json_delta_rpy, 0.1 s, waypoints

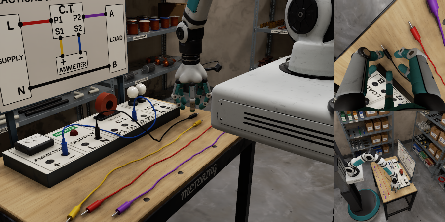R 529 -233 855, 0 -7 -100, -5 100 -7, 49, tips 0 -33 147, 31 -10 146, 19 26 147, -19 26 146, -41 -13 147. Base. Camera -137 677 1267, 61 -71 -36, -76 -65 -1

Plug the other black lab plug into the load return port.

{"arm": {"position": {"x": 2.6, "y": -0.6, "z": -11.1}, "rotation": {"roll": 0.0, "pitch": 0.0, "yaw": -3.0}, "thumb": {"thumb_x": 0.0, "thumb_y": -0.6, "thumb_z": 0.0}, "index": {"index_x": -0.2, "index_y": -0.2, "index_z": 0.1}, "middle": {"middle_x": -0.5, "middle_y": 0.2, "middle_z": -0.3}, "ring": {"ring_x": -0.7, "ring_y": -0.1, "ring_z": 0.5}, "little": {"little_x": 7.7, "little_y": 2.8, "little_z": -0.1}}, "base": {"forward": 0.9, "left": -0.1, "turn_left": 0.0}}
